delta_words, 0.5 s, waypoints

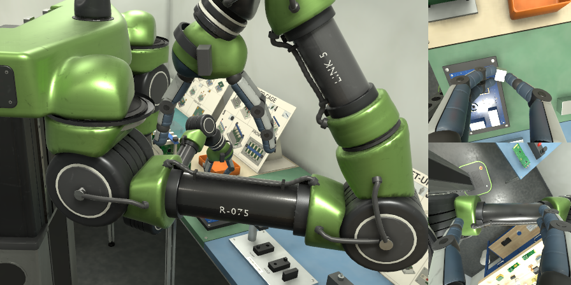R 14 228 541, 11 99 8, 99 -9 -14, 126, tips 0 -74 146, 12 74 147, -12 74 147. L 58 736 1379, -1 97 23, 98 -4 20, 13, tips 0 17 146, 12 -13 147, -12 -14 147. Base. Camera 1661, 2 40 92, 100 -6 0

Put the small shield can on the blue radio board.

R right 0 tipaway 0 L left 32 down 13 near 40 tipnear 10 ccw 19 tipright 3 close 13t500495499i500504499m500504499 B500500500
